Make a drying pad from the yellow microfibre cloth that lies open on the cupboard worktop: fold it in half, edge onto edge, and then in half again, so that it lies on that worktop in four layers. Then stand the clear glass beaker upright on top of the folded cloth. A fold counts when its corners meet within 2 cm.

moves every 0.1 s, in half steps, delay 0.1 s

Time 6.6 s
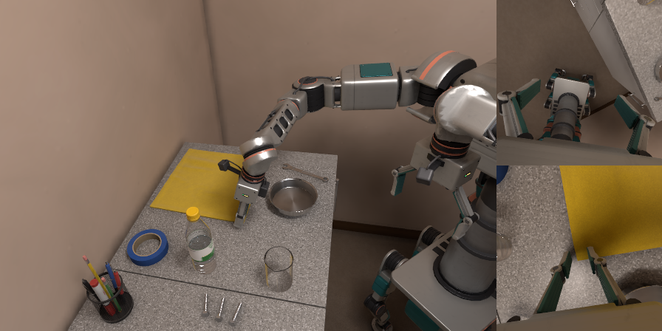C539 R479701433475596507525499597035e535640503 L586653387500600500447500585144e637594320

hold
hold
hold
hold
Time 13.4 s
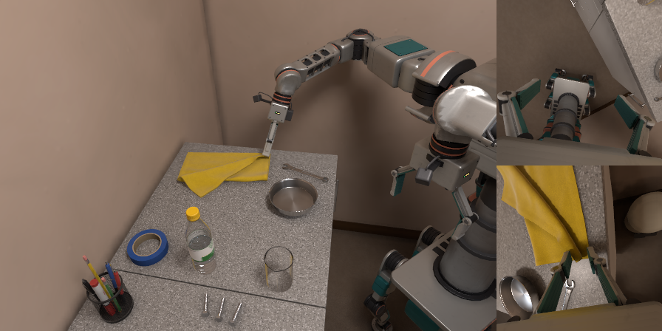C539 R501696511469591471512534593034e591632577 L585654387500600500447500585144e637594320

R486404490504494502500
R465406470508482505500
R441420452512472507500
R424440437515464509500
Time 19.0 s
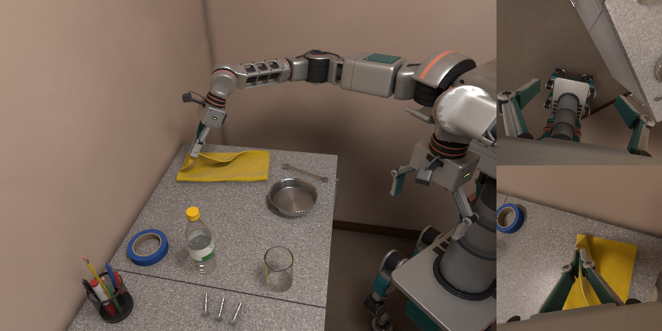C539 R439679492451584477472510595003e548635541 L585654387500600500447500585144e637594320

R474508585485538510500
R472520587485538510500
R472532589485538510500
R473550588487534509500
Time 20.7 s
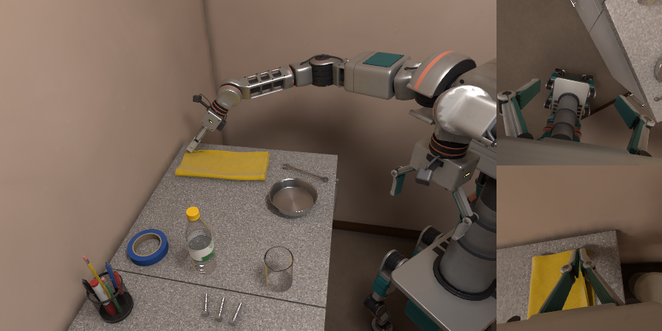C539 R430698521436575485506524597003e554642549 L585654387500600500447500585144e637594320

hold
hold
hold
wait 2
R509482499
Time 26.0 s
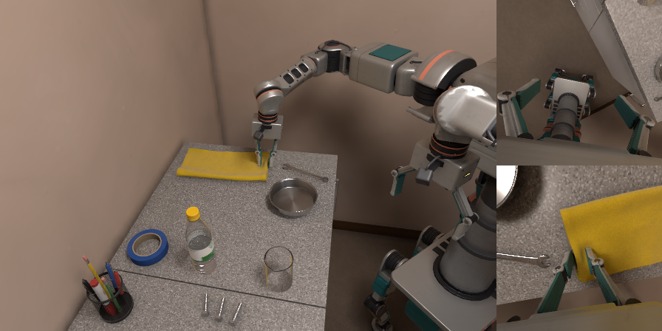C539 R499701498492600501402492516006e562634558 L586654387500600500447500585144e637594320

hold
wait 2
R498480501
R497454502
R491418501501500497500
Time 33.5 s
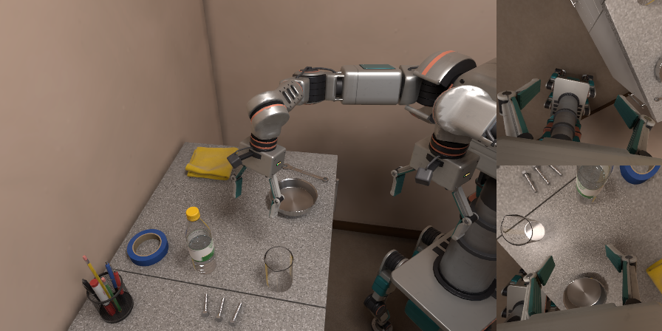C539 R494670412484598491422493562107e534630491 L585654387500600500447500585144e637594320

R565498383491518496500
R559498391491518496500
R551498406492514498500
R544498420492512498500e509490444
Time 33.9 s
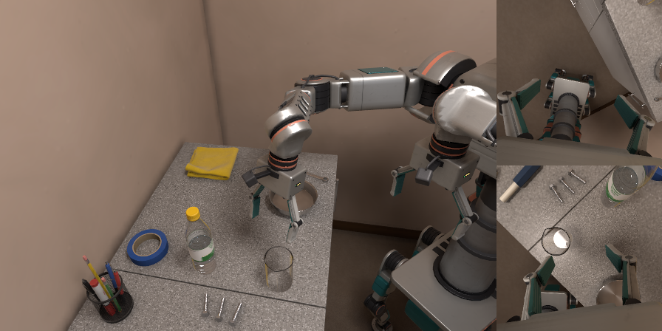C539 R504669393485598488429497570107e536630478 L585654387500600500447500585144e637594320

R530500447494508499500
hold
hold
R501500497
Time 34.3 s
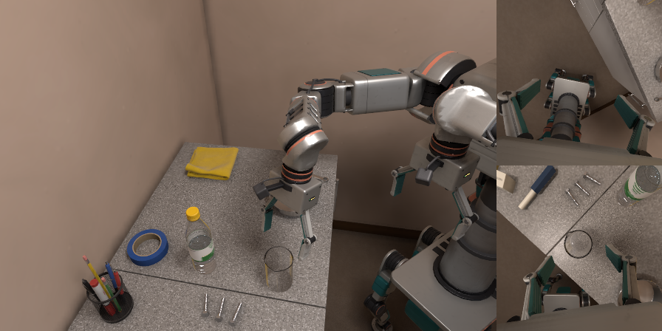C539 R509669385485598486432500573107e537628473 L586654387500600500447500585144e637594320

hold
hold
R494522499
R487544499
R483570496
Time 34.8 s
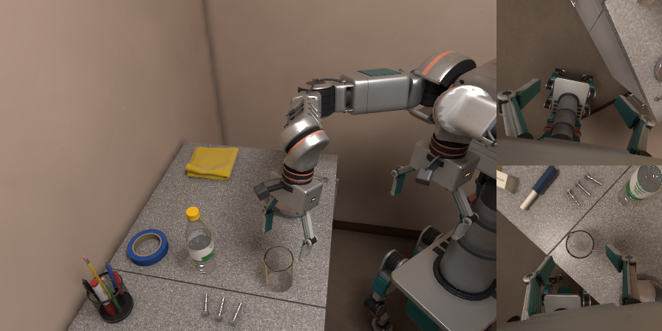C539 R509670384485598486432500573107e537630473 L586654387500600500447500585144e637594320

R481584493
R482590490
R485588488
R488578489
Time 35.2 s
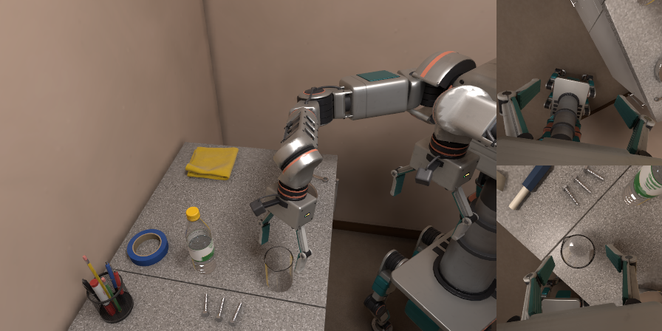C539 R506683383485598486432500573107e537637472 L585654387500600500447500585144e637594320

R490566492
R494542494
hold
hold
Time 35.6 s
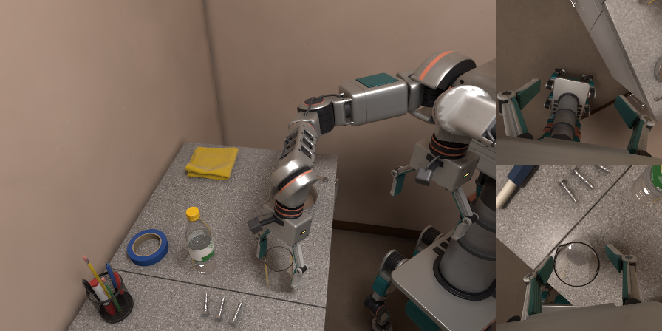C539 R504693382485598486432500573107e537642471 L585654387500600500447500585144e637594320

hold
hold
hold
R500500500500500500460
R500500500500500500460
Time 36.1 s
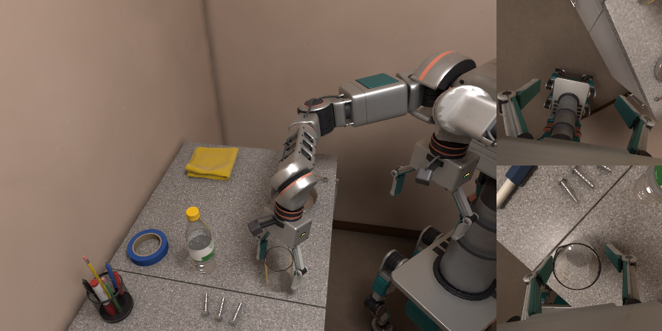C539 R504694382485598486432500573107e537642471 L585654387500600500447500585144e637594320

R500500500500500500460
R500500500500500500460
R500500500500500500460
R500500500500500500490
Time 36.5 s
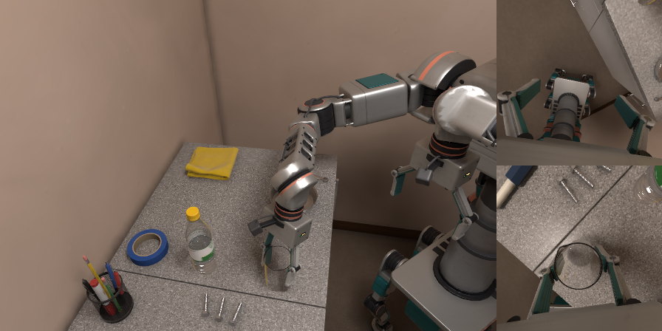C539 R504694382485598486432500573069e537642471 L585654387500600500447500585144e637594320

R500500500500500500490
R500500500500500500490
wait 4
R500478500
R498452501
R495418508500502500500e497456499
R491402523500504500500
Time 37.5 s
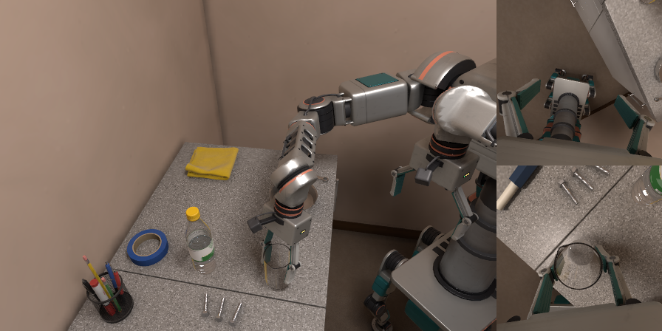C539 R504688382485598486432500573069e537639471 L585654387500600500447500585144e637594320

R476414556500512500500
R463440590502518499500
R449468618502522499500
R444486631502524499500
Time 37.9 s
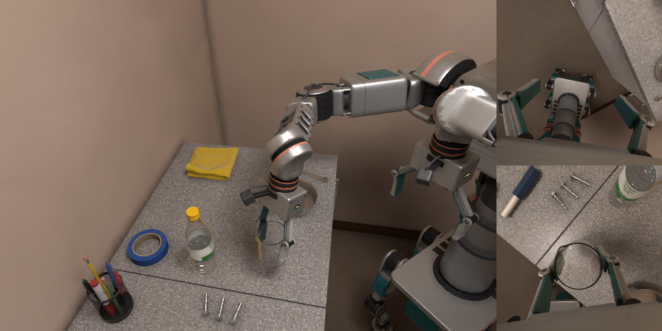C539 R499677393483598487438500578069e535633480 L585654387500600500447500585144e637594320

R444494635502526499500
R444496635500526500500
R443498638500526500500e501510599
R442498636500526500500e506508596
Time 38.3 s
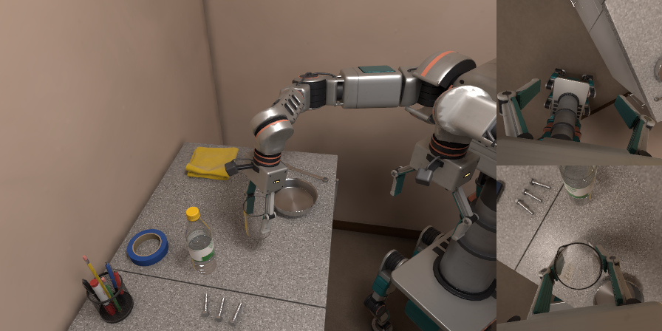C539 R490676415482598489450500586069e534633497 L585654387500600500447500585144e637594320

R442500636502526499500
R442500636502526499500
R442498636502526499500
R443498638500526500500
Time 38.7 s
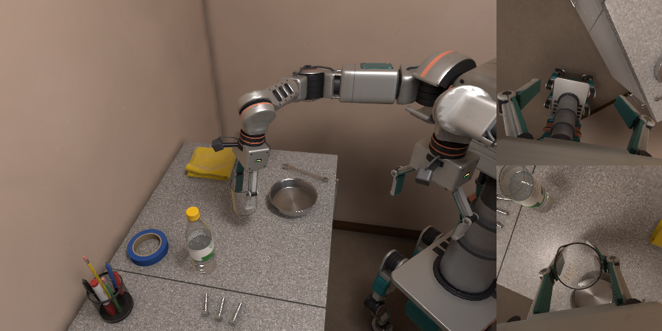C539 R481676436481598492462500593069e536633511 L585654387500600500447500585144e637594320

R443498638500526500500
R442498636500526500500
R442500636502528499500
R442498636503528501500
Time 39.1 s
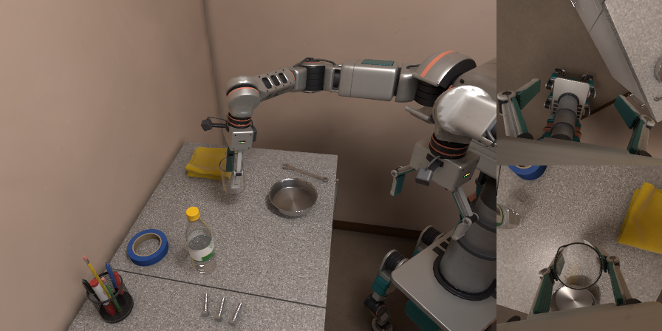C539 R472676458481598494476501597069e539633522 L585654387500600500447500585144e637594320

R442498636503526501500
R442498636501526502500
R442498636501526502500
R444500635501526502500
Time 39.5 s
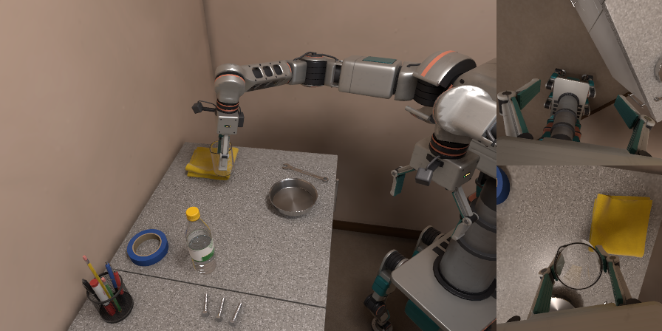C539 R463676479480598498490500600069e542632529 L585654387500600500447500585144e637594320

R448500626501524502500
R453498616500522500500
R459498600501520502500
R466498584501516502500
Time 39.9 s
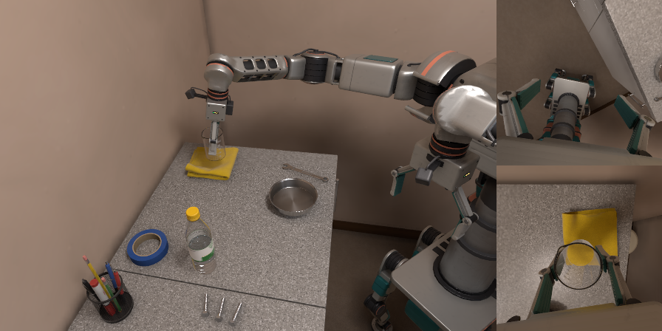C539 R455675498480598500503501600069e543631531 L585654387500600500447500585144e637594320

R477500557
hold
hold
R499498503500502500500
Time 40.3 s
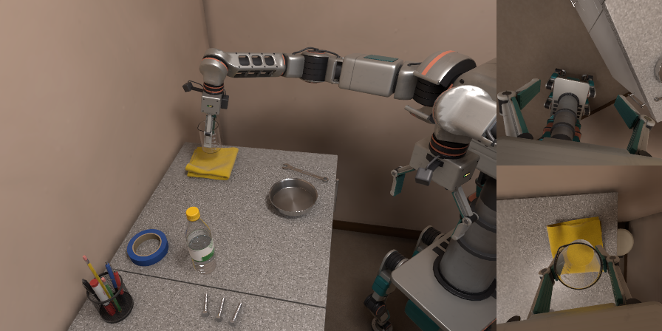C539 R452676505479598501507500600069e543630532 L585654387500600500447500585144e637594320

hold
hold
R499522498
R499544498
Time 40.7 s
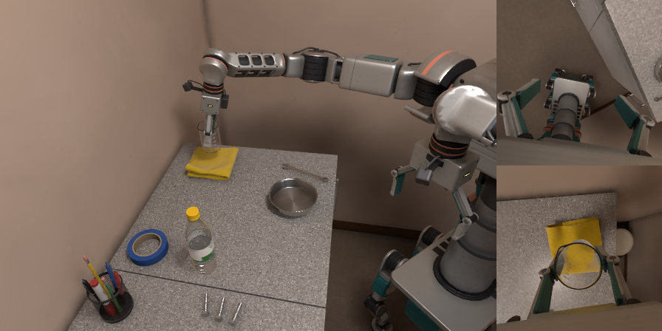C539 R452676505480598501508500600069e543630532 L585654387500600500447500585144e637594320

R499566498
R500570500
R500560500
R500544500
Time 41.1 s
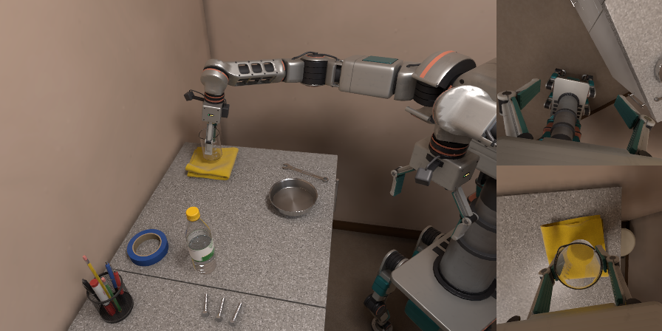C539 R452686505480598502508500600069e544635532 L585654387500600500447500585144e637594320

R500526500
hold
hold
hold
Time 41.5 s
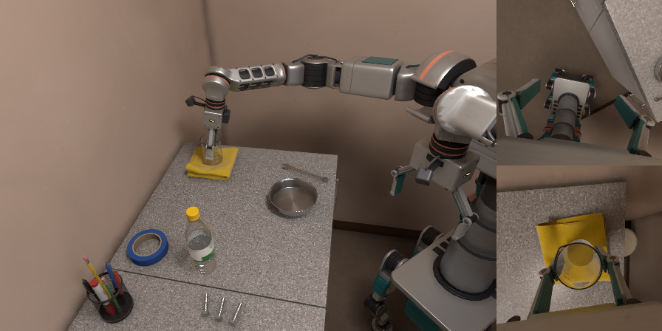C539 R452689505479598501508500600069e544636533 L586654387500600500447500585144e637594320

R500502500500500500537
hold
R500502500
hold
hold
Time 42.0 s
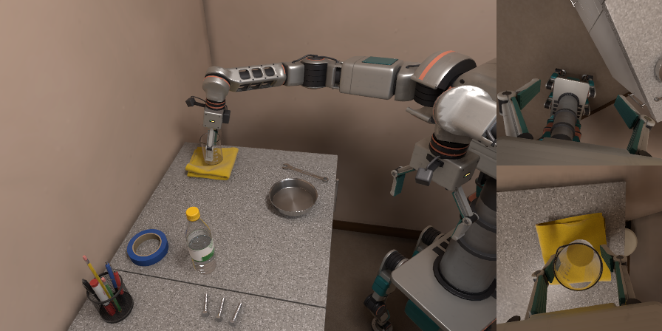C539 R452690505479598501508500600106e544636533 L585654387500600500447500585144e637594320

hold
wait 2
R504478500
R511452498
R518420498
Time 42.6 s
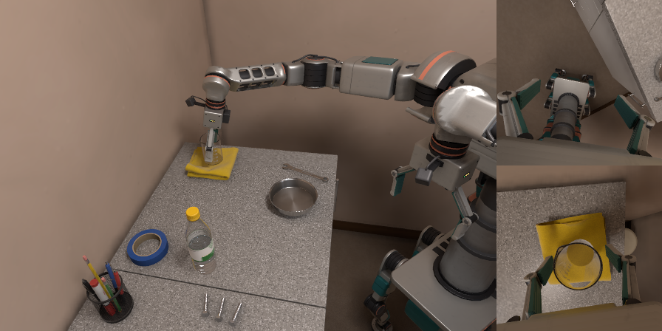C539 R452687505479598501508500600106e544635533 L585654387500600500447500585144e637594320

R528398499
R542386499502500499500
R558384498
R575394495
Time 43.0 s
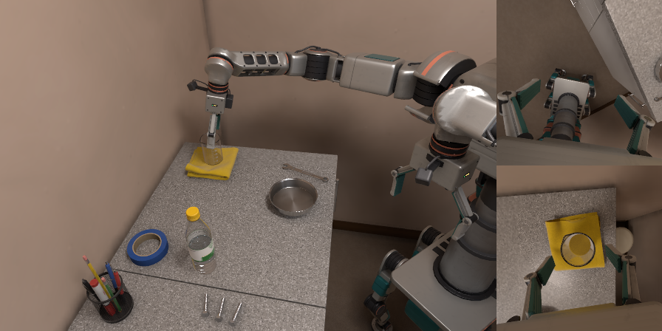C539 R458670505479598502508500600106e546629537 L585654387500600500447500585144e637594320

R587408494
R584428494
R573446496
R548466498
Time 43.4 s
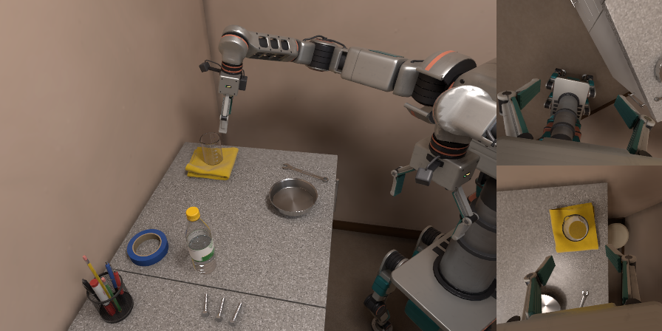C539 R471657504479598502508500600106e551625544 L586654387500600500447500585144e637594320

hold
hold
hold
R502500499
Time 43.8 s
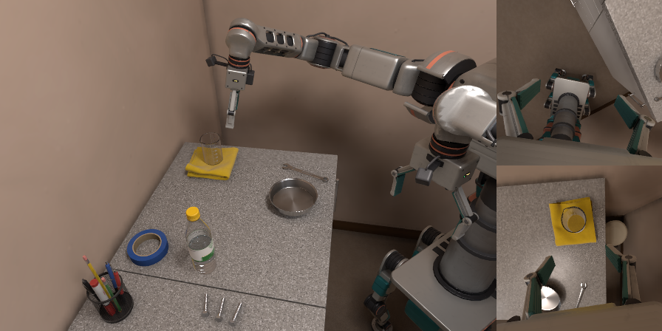C539 R474655504479598502508500600106e552624546 L585654387500600500447500585144e637594320

hold
hold
hold
hold
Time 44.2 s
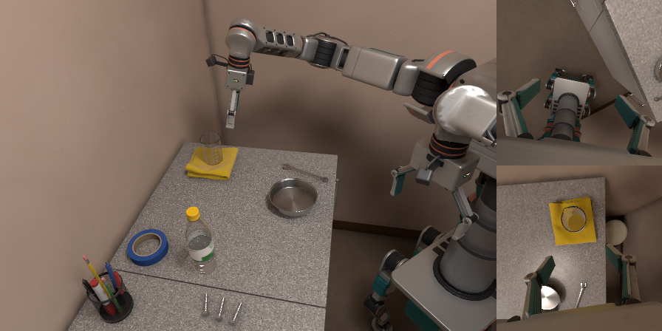C539 R474655504480598502508500600106e552624546 L585654387500600500447500585144e637594320

hold
hold
hold
hold
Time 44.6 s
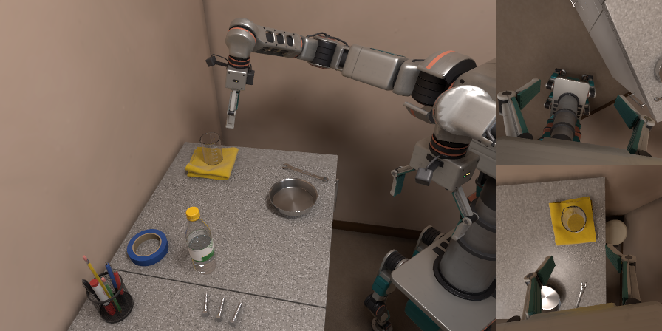C539 R474655504480598502508500600106e552624546 L585654387500600500447500585144e637594320

done
